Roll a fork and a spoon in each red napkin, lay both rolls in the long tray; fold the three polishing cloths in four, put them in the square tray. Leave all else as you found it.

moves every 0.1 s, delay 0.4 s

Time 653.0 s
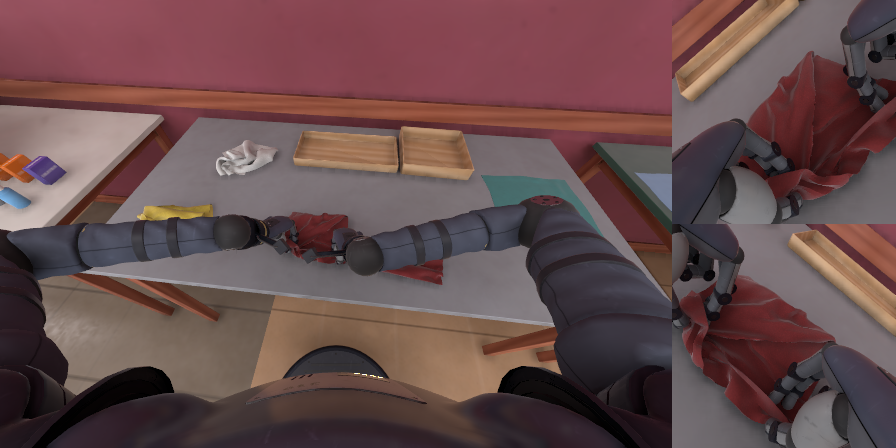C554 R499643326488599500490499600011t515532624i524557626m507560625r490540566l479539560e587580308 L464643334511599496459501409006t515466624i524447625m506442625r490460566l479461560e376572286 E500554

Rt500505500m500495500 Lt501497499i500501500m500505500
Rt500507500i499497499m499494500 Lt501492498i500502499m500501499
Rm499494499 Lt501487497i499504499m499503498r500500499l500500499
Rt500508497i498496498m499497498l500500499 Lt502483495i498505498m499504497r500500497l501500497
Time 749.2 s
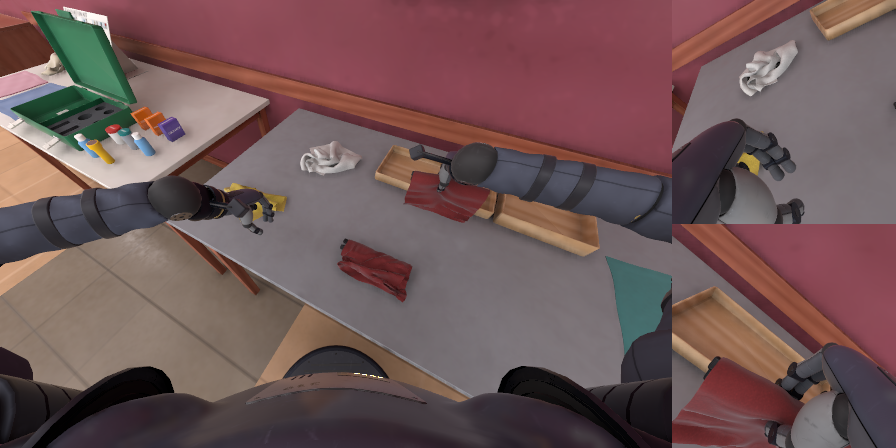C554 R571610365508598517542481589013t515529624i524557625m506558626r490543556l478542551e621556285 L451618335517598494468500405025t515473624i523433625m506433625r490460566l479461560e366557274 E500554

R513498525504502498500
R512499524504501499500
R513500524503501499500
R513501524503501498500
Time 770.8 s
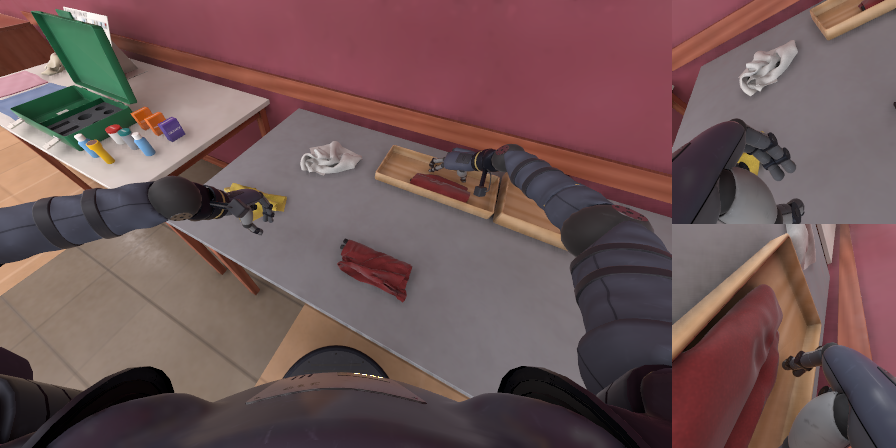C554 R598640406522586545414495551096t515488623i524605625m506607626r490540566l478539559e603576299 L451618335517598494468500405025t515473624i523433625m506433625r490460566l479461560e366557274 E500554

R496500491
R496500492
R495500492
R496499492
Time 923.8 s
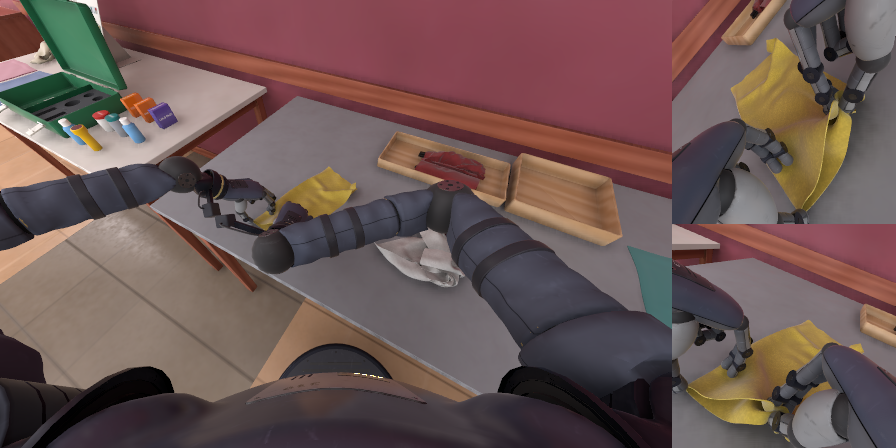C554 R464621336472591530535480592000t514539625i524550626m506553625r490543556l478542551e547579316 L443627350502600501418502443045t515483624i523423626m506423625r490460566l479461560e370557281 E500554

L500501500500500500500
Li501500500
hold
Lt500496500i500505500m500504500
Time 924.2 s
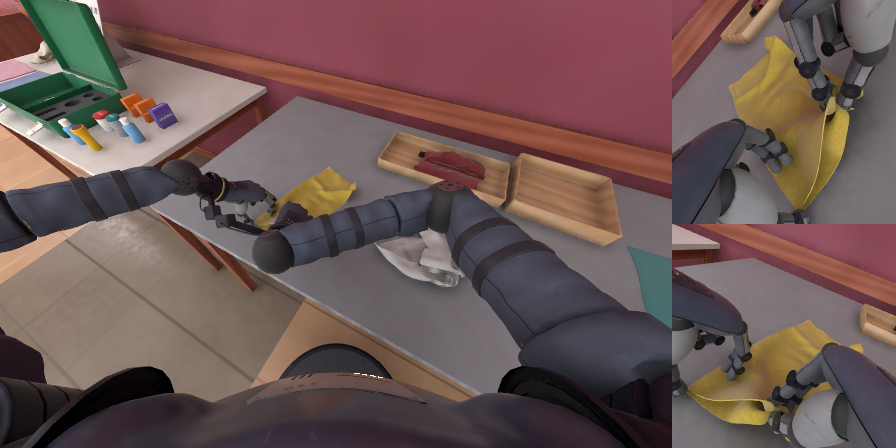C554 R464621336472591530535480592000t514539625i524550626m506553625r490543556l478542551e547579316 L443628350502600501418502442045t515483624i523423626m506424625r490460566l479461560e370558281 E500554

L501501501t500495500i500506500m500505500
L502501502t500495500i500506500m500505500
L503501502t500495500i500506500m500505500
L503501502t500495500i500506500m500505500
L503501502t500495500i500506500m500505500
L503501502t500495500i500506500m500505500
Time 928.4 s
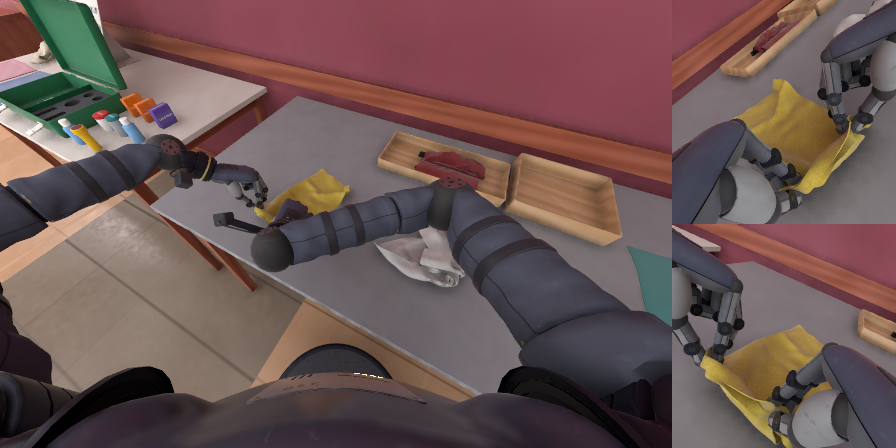C554 R465619336475592531534479592000t514539625i524550626m506553625r490543556l478542551e547577316 L444617352522597486413513453001t516464625i524449626m506447626r490457556l478458551e372561284 E500554

R503485501500499494500 L502486503503499496500
R502488501501499495500 L502489502502499496500
R501492501 L501493501501500498500
R501496501500500499500 L500496501501500499500
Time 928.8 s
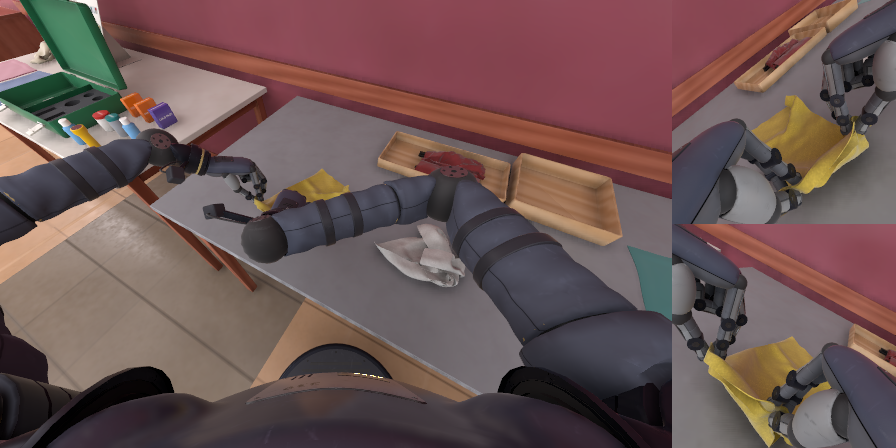C554 R466611337482593531530475592000t514539625i524550626m506553625r490543556l478542551e545572318 L446611354529595491415521453001t516464625i524449626m506447626r490457556l478458551e371559282 E500554

hold
hold
hold
R502494502501500499500e502492502 L503494502501500499500
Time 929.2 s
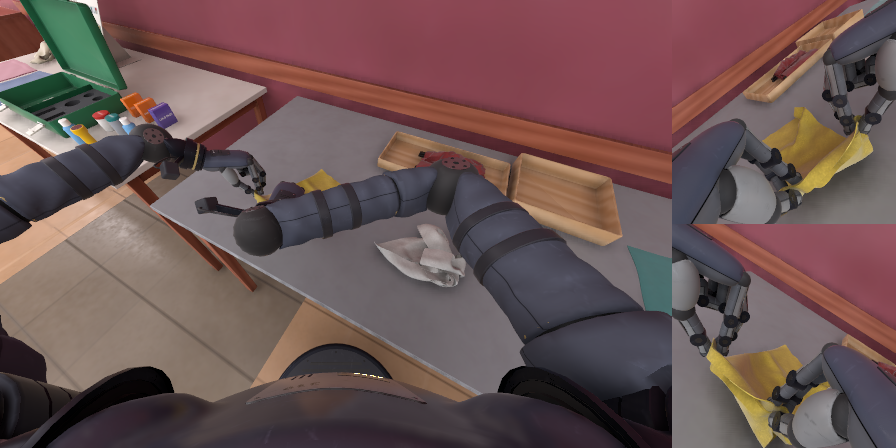C554 R467607338487594531528473592000t514539625i524550626m506553625r490543556l478542551e544568319 L446606355533594494416526453001t516464625i524449626m506447626r490457556l478458551e370559281 E500554

R505486505503499498500 L505486504503500498500
R508479507504499497500 L507480506504499497500
R509475509505499496500 L508477508504499497500
R509474509505499496500 L508474509505499496500
R509474509505499496500 L508474509505499496500e501492503
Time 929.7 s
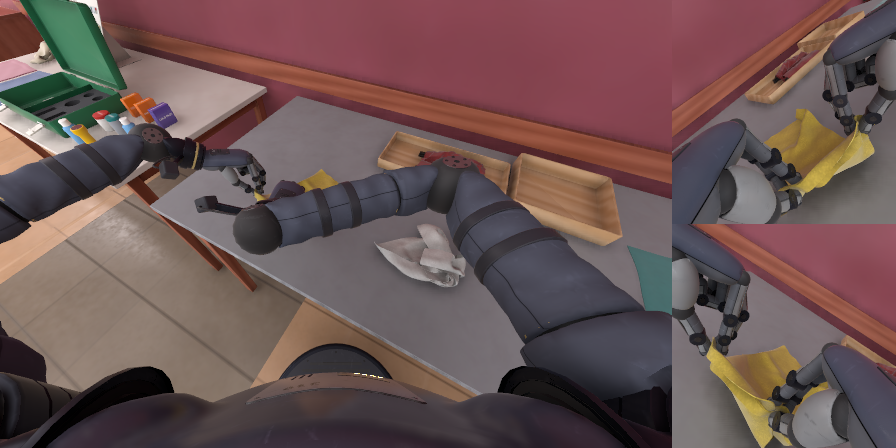C554 R468606338488594532527472592000t514539625i524550626m506553625r490543556l478542551e545567319 L447605356534594495416527453001t516464625i524449626m506447626r490457556l478458551e370559281 E500554

R509474510505499496500e507480502 L508475508505499496500
R509474510505499497500e508478501 L509475508505499496500e501495502
R510475509505498497500 L510474508505498496500e501497502
R511476509505497496500 L510475507505497497500
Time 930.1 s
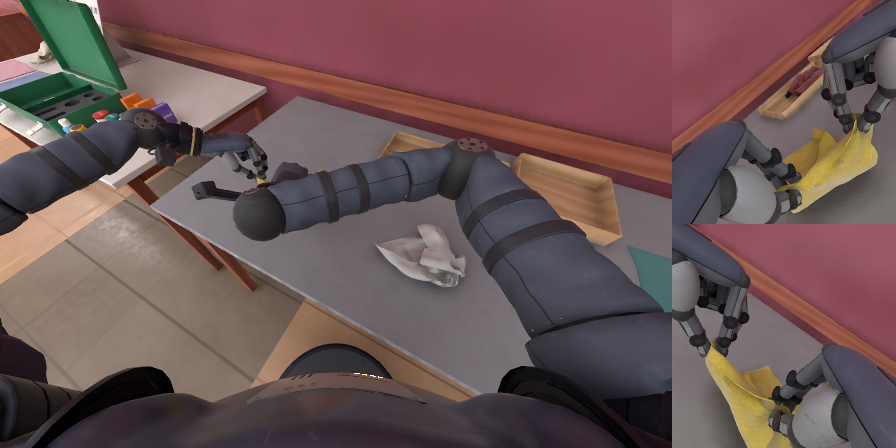C554 R471595342493592538524465590000t514539625i524550626m506553625r490543556l478542551e547560320 L450595359538592501418535454001t516464625i524449626m506447626r490457556l478458551e371558282 E500554

R513476509505495497500 L511475505505495497500
R515476509504494498500 L513475503505494497500
R516476508504493498500e525481497 L513475502505493497500
R517476508504493498500 L514475503505493497500
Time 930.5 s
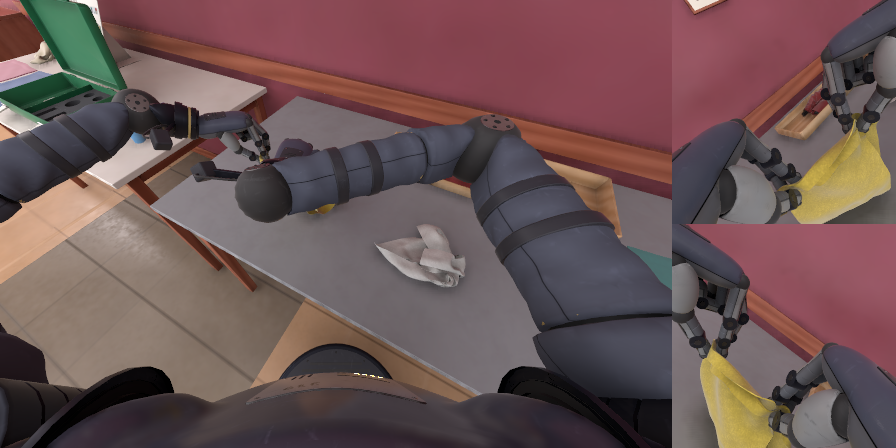C554 R476584347497589545520456588000t514539625i524550626m506553625r490543556l478542551e551551321 L454584363544589509422543455001t516464625i524449626m506447626r490457556l478458551e371555283 E500554

R516477508505493498500 L513476503505492498500
R516477509505493497500 L514476502504492498500
R516477509504493497500 L514475501504492497500
R516478507504493498500 L514477500505492497500
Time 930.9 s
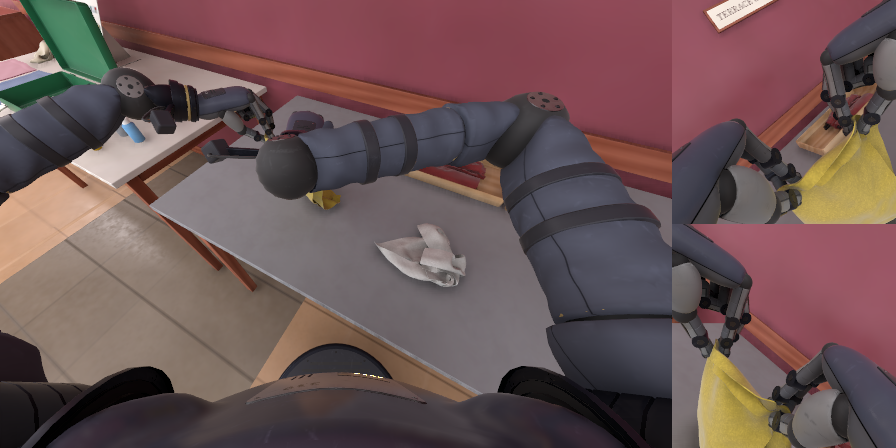C554 R482573351496586551510450586000t514539625i524550626m506553625r490543556l478542551e561544320 L460572365546586520428550452001t516464625i524449626m506447626r490457556l478458551e371551283 E500554

R517480504504491499500 L515481495504491499500
R518483501504490499500e535494486 L515485490503490500500e503473498
R519485499503489500500e537495484 L516486487503490499500e503481498
R519485498503488500500 L517486486503489499500
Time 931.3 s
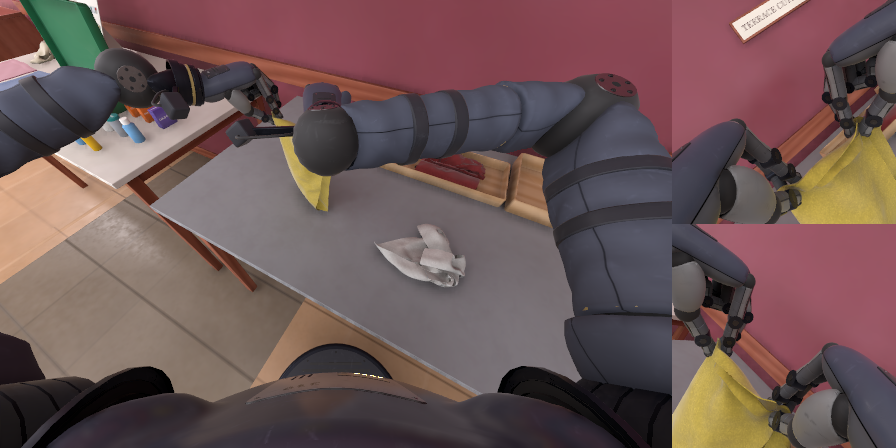C554 R489563355494583556499444583000t514539625i524550626m506553625r490543556l478542551e573538317 L466562367546583531436556447001t516464625i524449626m506447626r490457556l478458551e372544284 E500554

R519485497503488499500 L516486487503488499500
R519486498503489499500 L516486488503488499500
R519486498503488500500 L516486488503488499500
R519487497503488500500 L516486487503488499500
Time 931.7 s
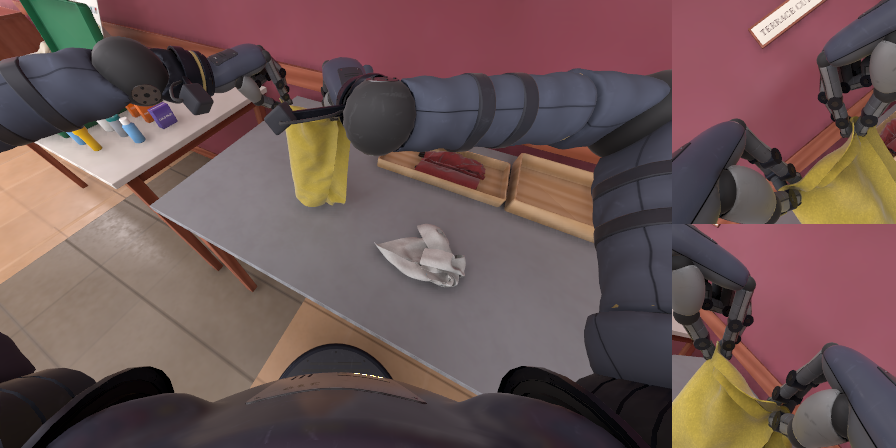C554 R497555356487580559486440578000t514539625i524550626m506553625r490543556l478542551e588536312 L472554364542580542445560442001t515464625i524449626m506447626r490457556l478458551e373535283 E500554

R516489497502491500500 L514489489503491500500
R511492499502494500500 L509492493502494500500
R505496500501496500500 L503496497
hold
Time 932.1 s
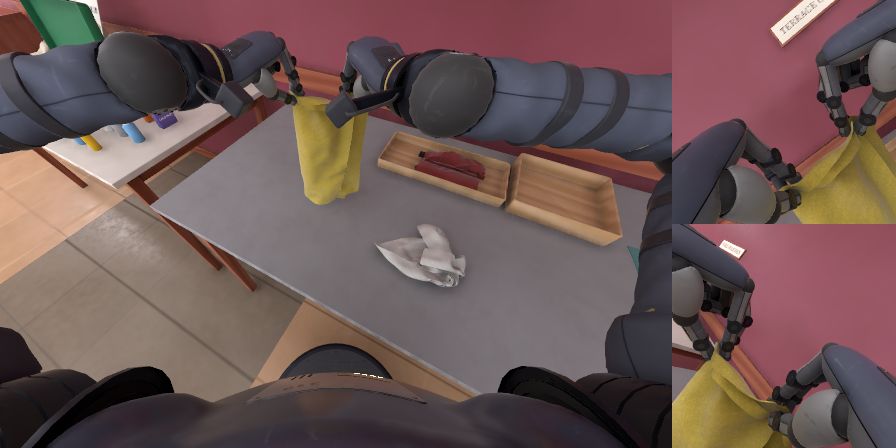C554 R505548355477577559471436571000t514539625i524550626m506553625r490543556l478542551e604537302 L479548358535577553457563436001t515464625i524449626m506446626r490457556l478458551e377535288 E500554

hold
hold
hold
hold
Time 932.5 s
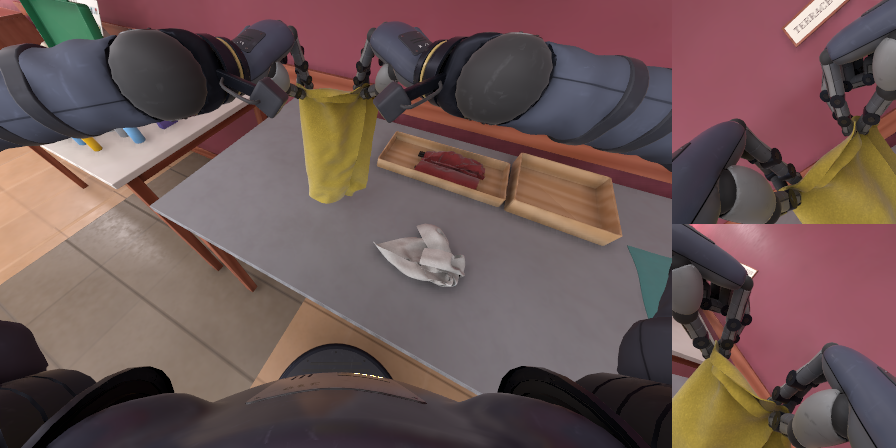C554 R509544354471575559464434566000t514539625i524550626m506553625r490543556l478542551e611538295 L483544355529576558464565434001t515464625i524449626m506446626r490457556l478458551e381532293 E500554

hold
hold
R500501501
hold
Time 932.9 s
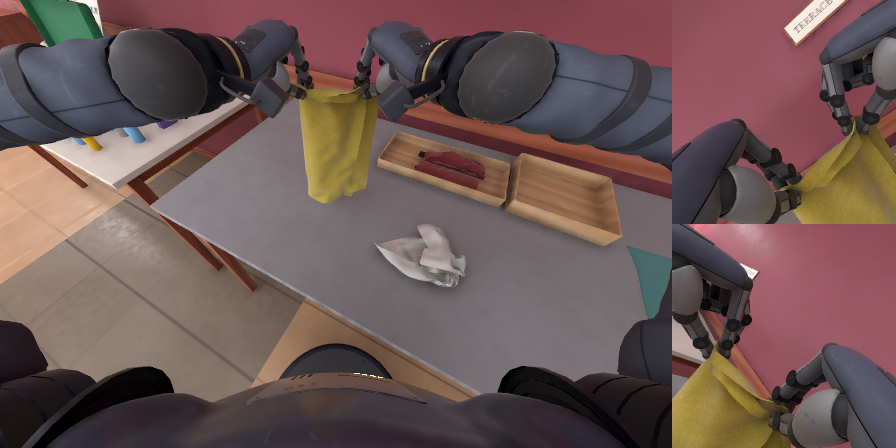C554 R510544354471575559464434566000t514539625i524550626m506553625r490543556l478542551e612538295 L483544355529576558464565434001t515464625i524449626m506446626r490457556l478458551e381532293 E500554

R500500500
hold
hold
hold
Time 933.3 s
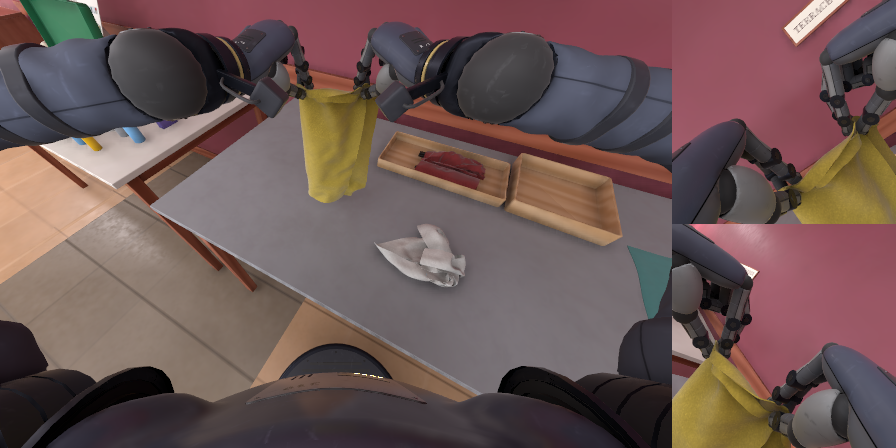C554 R510545354471575559464434566000t514539625i524550626m506553625r490543556l478542551e612538295 L483544355529576558464565434001t515464625i524449626m506446626r490457556l478458551e381532293 E500554

hold
hold
hold
hold
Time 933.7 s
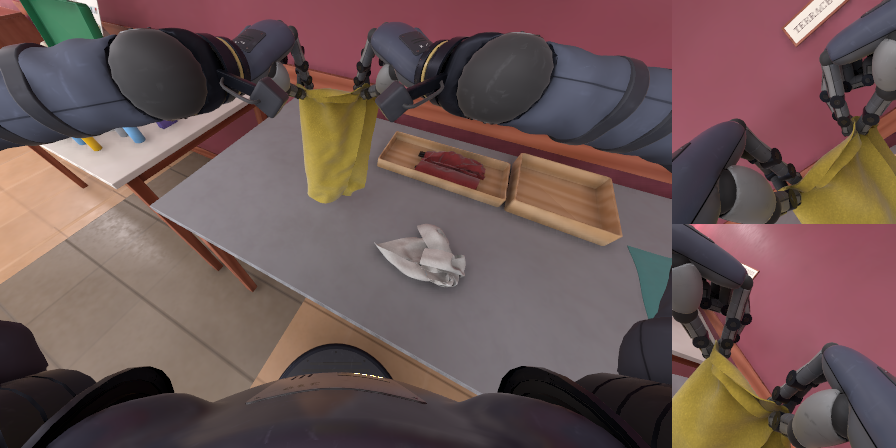C554 R510545354471575559464434566000t514539625i524550626m506553625r490543556l478542551e612538295 L483544355529576558464565434001t515464625i524449626m506446626r490457556l478458551e381532293 E500554

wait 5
B500500502
B500500511
B500500525
R498500500 B500500539
L497499499 B500500551
B500500560
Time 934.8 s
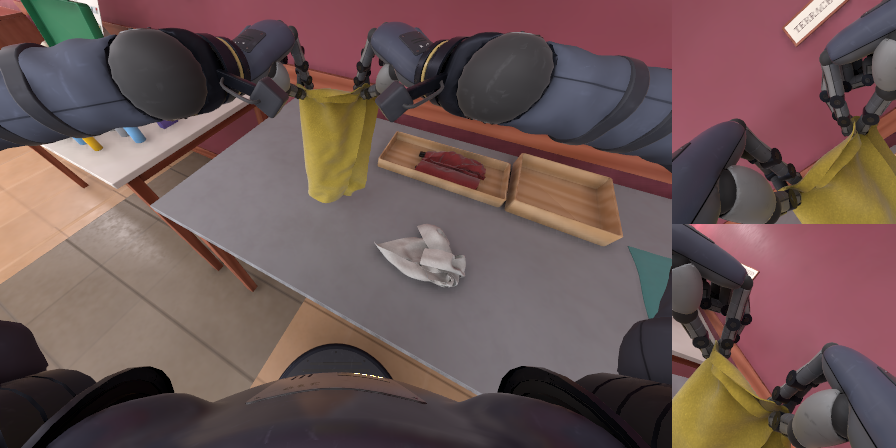C554 R510545354471575559464434566000t514539625i524550626m506553625r490543556l478542551e612538295 L483544355529576558463565434001t515464625i524449626m506446626r490457556l478458551e381532293 E500554

R498499499 B500500567
L500500500500499500500 B500500570
B500500570
B500500566
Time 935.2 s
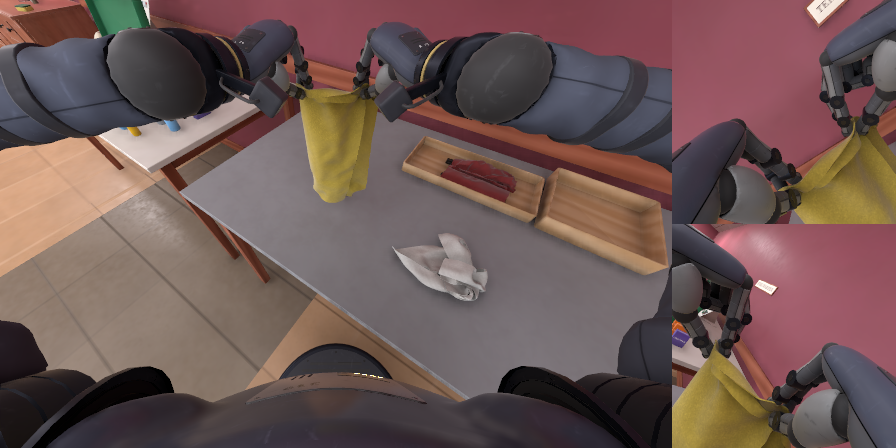C554 R509545354471575559464434566000t514539625i524550626m506553625r490543556l478542551e613538292 L483544355529576558464565434001t515464625i524449626m506446626r490457556l478458551e383532295 E500554

L500500499 B500500560
B500500550
R502500500 B500500538
B500500524
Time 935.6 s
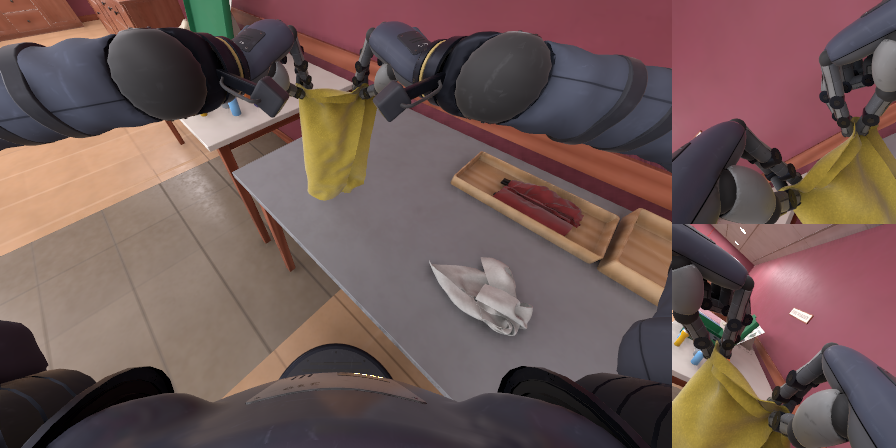C554 R509545354471575559464434566000t514539625i524550626m506553625r490543556l478542551e613538292 L483544355529576558464565433001t515464625i524449626m506446626r490457556l478458551e383532295 E500554

L502500500
R502500499 L503500500 B495500501
B485500499
Lm500506497 B474500499
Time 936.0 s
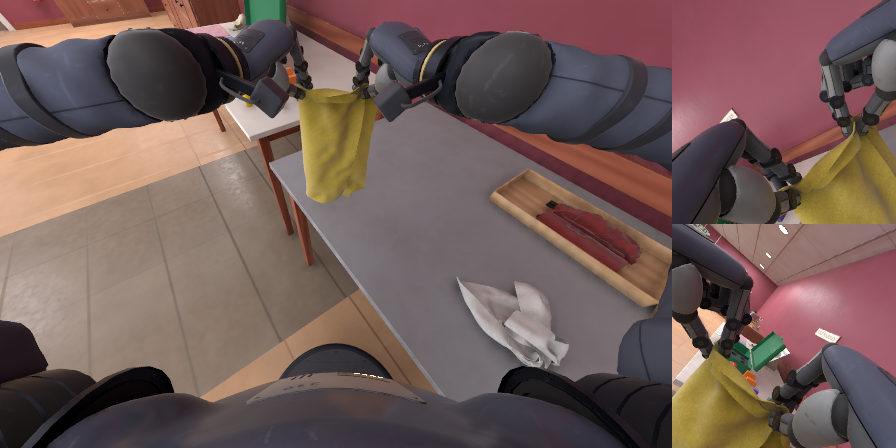C554 R509545354471575559464434566000t514539625i524550626m506553625r490543556l478542551e612538294 L483544355529576559464565433001t515464625i524449626m506446626r490457556l478458551e382532294 E500554

L499497495 B465500499
B457500499
B449500499
B443500499
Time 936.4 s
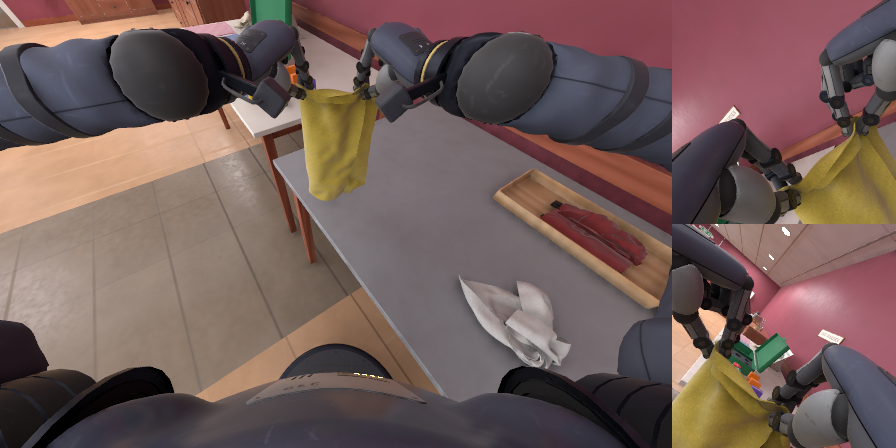C554 R509545354471576558464435567000t514539625i524550626m506553625r490543556l478542551e611538295 L483545355529576558464565433001t515464625i524449626m506446626r490457556l478458551e381532293 E500554

B438500500
B435500500
R500499499 B434500500
L500500499500501500500 B435500499
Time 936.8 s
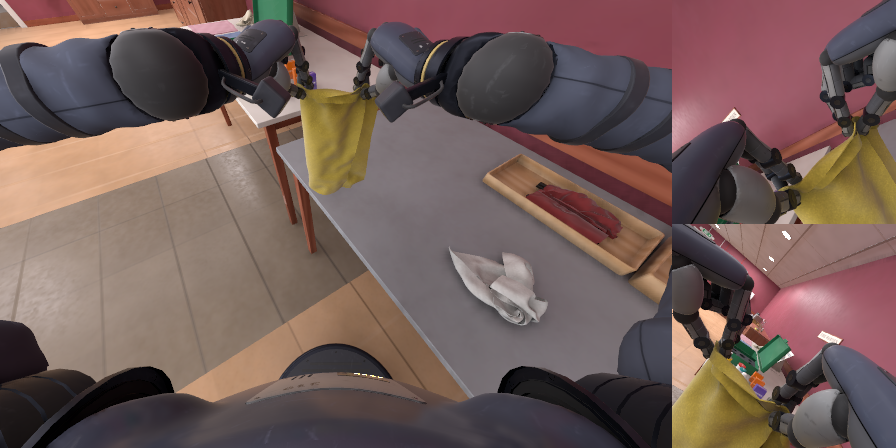C554 R509545354471576559464435566000t514539625i524550626m506553625r490543556l478542551e611538298 L483544355529576558464565433001t515464625i524449626m506446626r490457556l478458551e381532295 E500554

L500500501 B438500499
L500500501 B442500499
B447500500
B454500500
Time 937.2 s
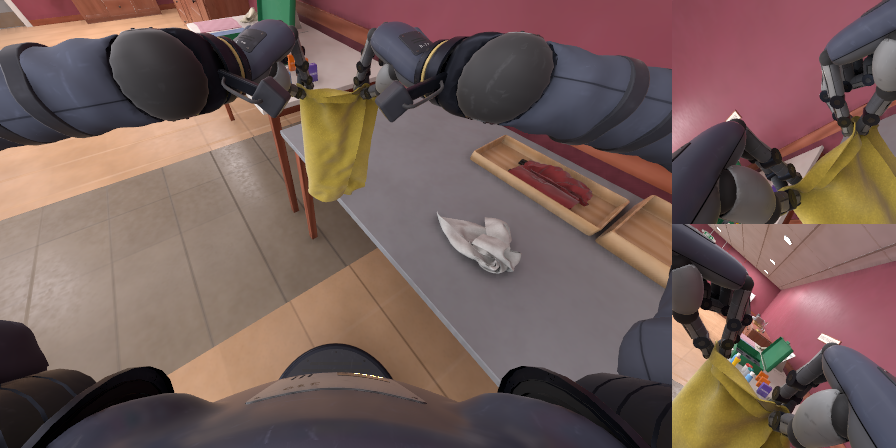C554 R510545354471575559464434566000t514539625i524550626m506553625r490543556l478542551e612538299 L483544355529576559464565433001t515464625i524449626m506446626r490457556l478458551e381532297 E500554

B463500500
R500501502 B472500500
B482500500
hold
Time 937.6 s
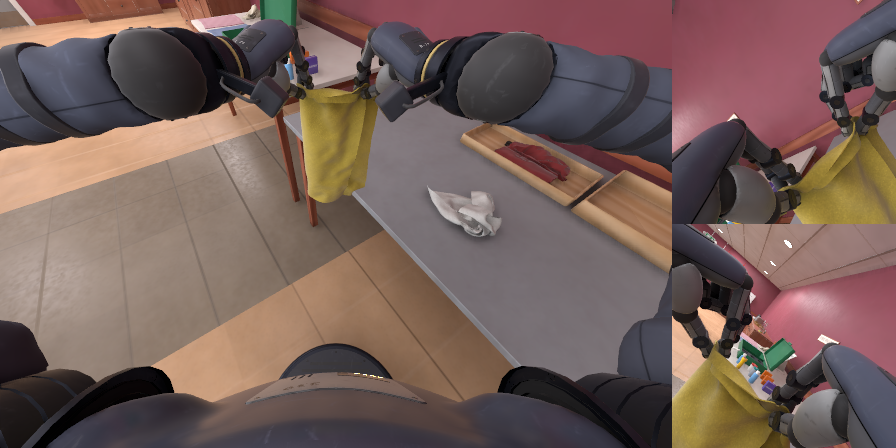C554 R510544354471575559464434566000t514539625i524550626m506553625r490543556l478542551e612539298 L483544355529576558464565434001t515464625i524449626m506446626r490457556l478458551e381533296 E500554

B499500496
B500500488
B500500477
R502499498 L502499498 B501500468
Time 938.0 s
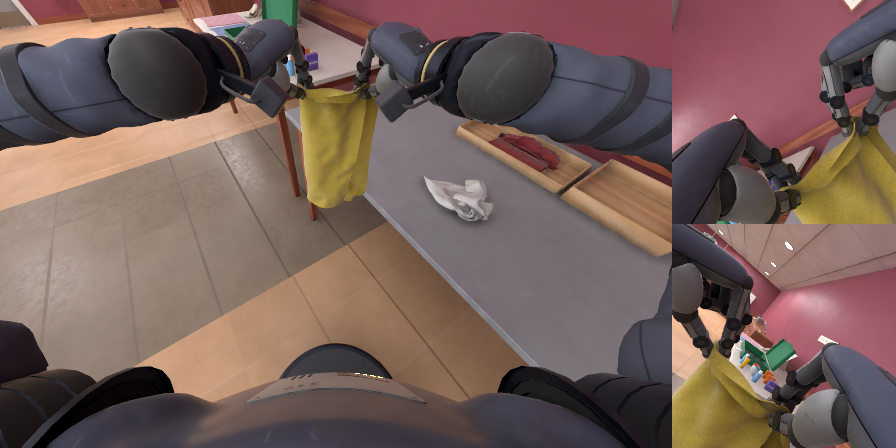C554 R510544354471575559464434566000t514539625i524550626m506553625r490543556l478542551e612539296 L483544355529576558464565434001t515464625i524449626m506446626r490457556l478458551e381533294 E500554

B500500460
B500500452
B500500444
B500500438
